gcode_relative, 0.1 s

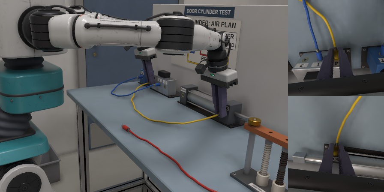R 588 -389 52, 22 -3 -98, 15 99 0, 13. L 657 86 52, 20 -13 -97, 14 98 -10, 14. Base. Camera -211 -951 404, 59 75 -30, 79 -62 3

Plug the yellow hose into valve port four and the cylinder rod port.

T1 G91 G1 X-0.5 Y-0.3 Z-1.0 A-0.1 B0.5 C0.0 S34.5
T2 G91 G1 X1.2 Y0.2 Z-0.3 A0.1 B0.4 C0.1 S34.5
